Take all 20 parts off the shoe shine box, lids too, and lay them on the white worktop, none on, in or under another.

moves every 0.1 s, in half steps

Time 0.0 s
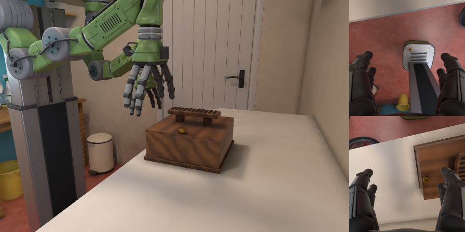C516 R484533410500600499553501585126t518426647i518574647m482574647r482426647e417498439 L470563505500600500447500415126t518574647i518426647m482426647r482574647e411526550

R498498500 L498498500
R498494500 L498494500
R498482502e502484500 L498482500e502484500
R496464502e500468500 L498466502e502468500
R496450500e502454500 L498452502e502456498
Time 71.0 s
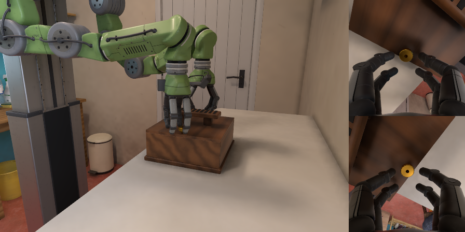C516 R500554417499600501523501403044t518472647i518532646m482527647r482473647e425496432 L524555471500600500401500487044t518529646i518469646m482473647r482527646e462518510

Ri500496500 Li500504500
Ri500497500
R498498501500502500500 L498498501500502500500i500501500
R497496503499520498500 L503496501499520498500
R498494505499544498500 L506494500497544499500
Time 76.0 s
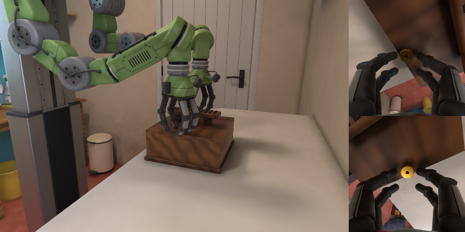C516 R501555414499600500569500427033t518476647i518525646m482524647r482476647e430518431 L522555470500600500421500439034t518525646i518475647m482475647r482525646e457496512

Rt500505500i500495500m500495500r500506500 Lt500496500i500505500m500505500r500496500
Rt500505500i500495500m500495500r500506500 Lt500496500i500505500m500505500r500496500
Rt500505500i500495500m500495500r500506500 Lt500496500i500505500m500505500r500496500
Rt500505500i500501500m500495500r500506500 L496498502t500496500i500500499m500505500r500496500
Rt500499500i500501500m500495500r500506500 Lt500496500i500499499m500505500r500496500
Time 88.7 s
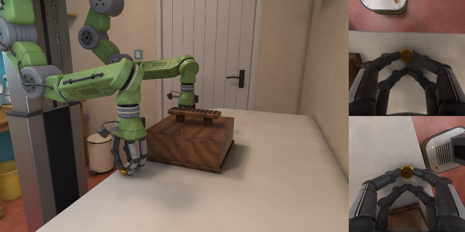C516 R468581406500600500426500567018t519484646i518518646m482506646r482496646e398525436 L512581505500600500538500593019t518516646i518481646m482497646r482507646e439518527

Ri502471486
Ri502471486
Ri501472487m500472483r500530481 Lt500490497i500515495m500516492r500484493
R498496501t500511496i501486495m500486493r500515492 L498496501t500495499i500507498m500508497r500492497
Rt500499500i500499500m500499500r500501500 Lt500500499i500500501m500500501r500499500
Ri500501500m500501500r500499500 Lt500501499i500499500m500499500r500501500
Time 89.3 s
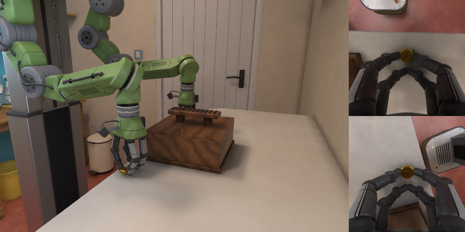C516 R468580406500600500426500567020t519483646i518519646m482507646r482496647e398525436 L512580505500600500538501593021t518517646i518480647m482496647r482508647e439518527

Rt500499500i500501500m500501500r500499500 Lt500501499i500499499m500499499r500502499
Rt500499499i500501499m500501499r500499499 Lt500502500i500498499m500498499r500502499
Rt500497499i500502499m500502499r500497499 Lt500503500i500497499m500497499r500503499
Rt500490500i500509500m500514500r500487500 Lt500509501i500491500m500487500r500513500
Rt500486501i500514501m500521501r500477501 Lt500514501i500487500m500476500r500520500
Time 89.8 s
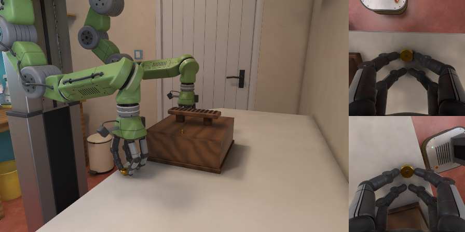C516 R468580406500600500426500567030t519477646i518523646m482512646r482490646e398525436 L512580505500600500538500593031t518522646i518475646m482491646r482514646e439518527

Rt500487501i500514501m500520501r500477501 Lt500518500i500483500m500473500r500522500
Rt500493500i500508500m500513500 Lt500518500i500482500m500476500r500521500
Rt500499500i500502500r500493499 Lt500518500i500481500m500479500r500519500
Ri500498500 Lt500511500i500488500m500486500r500514500
Lt500504500i500495500
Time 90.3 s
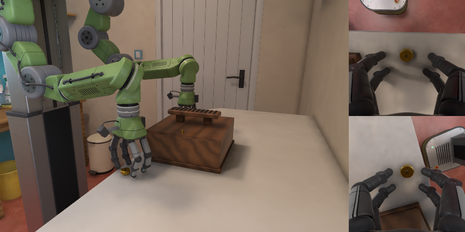C516 R468580406500600500426500567052t519466647i518535647m482533646r482468647e398525436 L512580505500600500538500593083t518549647i518450646m482455647r482545647e439518527

Rr500499500 Lt500499500i500501500
Li500503500
hold
R498494501 L498486501
R498486501 L499464498
R498476501 L500442500
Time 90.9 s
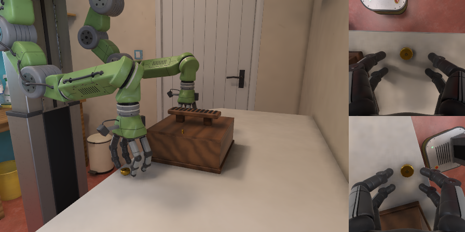C516 R468579406500600500425501567051t519467647i518533647m482533646r482467646e398525436 L512577505500600500538500593080t518548646i518452646m482453647r482548646e439517527

R498470501 L498426501
R497464499499500498500 L500418494
R496464500 L501416482500502500500
R497462499 L503422466
R502462499 L507434449
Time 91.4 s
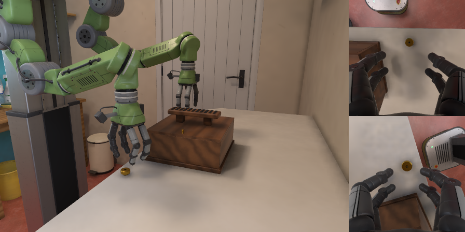C516 R468570405501600499426502567051t519467647i518533647m482533646r482467646e398522436 L513557501501600499538500592080t518548646i518452646m482453647r482548646e442509526

R505464496 L514440440
R508466493500498500500 L519440436
R510466492500496500500 L516444433
R510468492500494500500 L511452431
R513468488500492500500 L504464425
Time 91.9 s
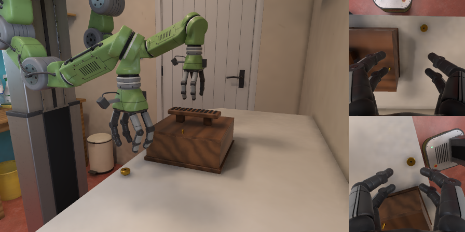C516 R471561403501600499424502565051t519467647i518533647m482533646r482467646e402518434 L517542483500600500538500592080t518548646i518452646m482453647r482548646e452501518

R514470488500492500500 L499474418
R517470489500494500500 L494484416
R519470488500494500500 L490492418
R520470490500494500500 L486496417
R518470491500494500500 L483494416e514490455
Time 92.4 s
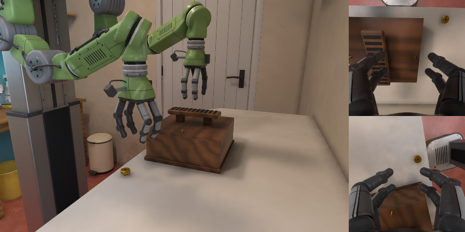C516 R475553400501600499420501560051t519467647i518533647m482533646r482467646e408513431 L516538461500600500538500592080t518548646i518452646m482453647r482548646e459498506

R517470489500492500500 L480498415
R516470487500492500500e523470488 L483506416
R517472489500494500500 L489524435
R515476494500494500500 L495544467
R512482497 L498548490
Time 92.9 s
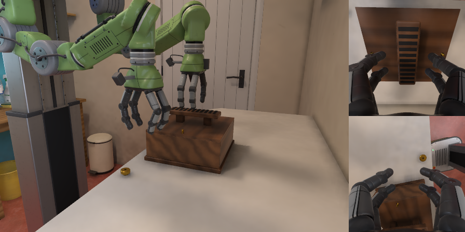C516 R480546397501600500416501555051t519467647i518533647m482533646r482467646e413507428 L513543442500600501538499592080t518548646i518452646m482453647r482548646e461498496

R508486499 L501538502
R504490500500498500500 L502522504
L500510504
hold
hold
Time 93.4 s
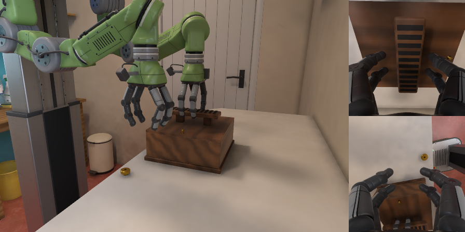C516 R482544396501600500415501553051t519467647i518533647m482533646r482467646e415505428 L513549442500600500538500592080t518548646i518452646m482453647r482548646e461502496

L499498503
hold
hold
R499502503 L500502504
hold
R499500503 L500502504
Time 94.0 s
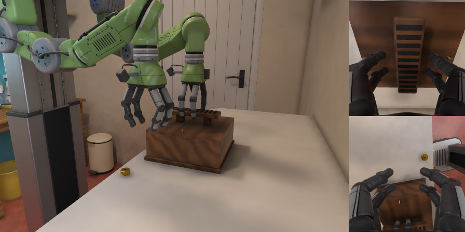C516 R482545396501600500415501553051t519467647i518533647m482533646r482467646e415506428 L514549442500600500538500592080t518548646i518452646m482453647r482548646e461502496

hold
hold
L496500502t500499500i500501500m500501500r500499500
L496502502t500495500i500505500m500505500r500495500
hold
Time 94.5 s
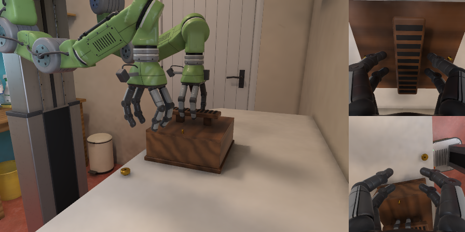C516 R482545396501600500415501553051t519467647i518533647m482533646r482467646e415506428 L513550442500600500538500592075t518545646i518454646m482455647r482545646e461503497

L499500503t500496500i500505500m500505500r500495500
Lt500496500i500505500m500505500r500495500
Lt500496500i500505500m500505500r500495500
Lt500495500i500505500m500505500r500495500
Lt500495500i500505500m500505500r500495500
